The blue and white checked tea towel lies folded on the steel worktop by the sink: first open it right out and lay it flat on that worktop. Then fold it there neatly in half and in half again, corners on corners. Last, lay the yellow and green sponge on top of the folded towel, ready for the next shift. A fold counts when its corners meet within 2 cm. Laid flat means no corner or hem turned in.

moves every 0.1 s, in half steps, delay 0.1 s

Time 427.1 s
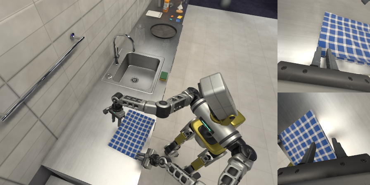C551 R469754380492595469426516566047e540691372 L505770331427559534543500590015e591708266

R564496591504560480500 L504506500
R566498590504560480507
R566498590504562480500
R566500590504562482506 L500502500
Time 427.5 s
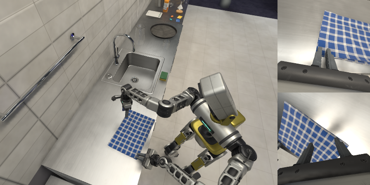C551 R485752403494597475472523593061e542687370 L506771331427559535543500590012e592709265

R566500590505560484500 L500488500500500498503
R564500591505560484507e490490519 L502472498500500500508
R566500590505560484500e486490525 L509462491502500504500
R566498590505560486507 L516458482505498506508
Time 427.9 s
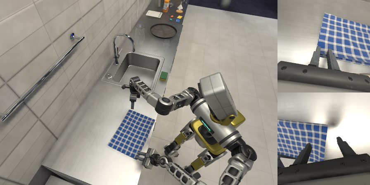C551 R500752423495598480520521596074e541685373 L506767331427559535543500590020e592706265

R566498588507562487500 L522452476507498507500
R566498588507562487507 L526448474507498509507
R566498588505560488500 L526448474507500509500
R566500590505560490500 L522452476505500508505
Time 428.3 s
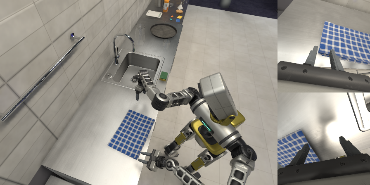C551 R515752442496599486564513576088e537685380 L511756325423552536541498591035e600703258

R564500591507562491500 L518460480505498506500
R564498589507562491500 L515468485505498506500
R566498588507560491500 L509482491
R566500590507560491500
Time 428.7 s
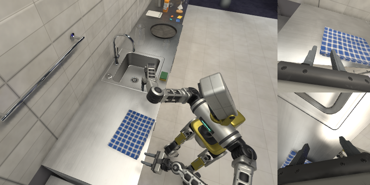C551 R529751462498600491592505539088e530686394 L515748321420547537541497591040e608701253

R564500591507562493500
R564498589508562495500
R566498588508562497500
R566500590508558497500
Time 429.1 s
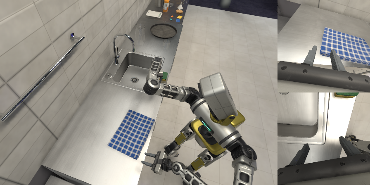C551 R544751482499600497600500492088e526689412 L515748321420547537541497591040e609701253

R566500588504536498500
R564498587502516498500
R564498587
R562500585
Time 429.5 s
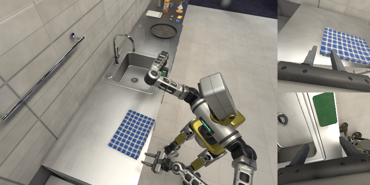C551 R559751502501600499595499468088e528690434 L515748321420547537541497591040e609701253

R553500572
R541500555
R521498530
hold
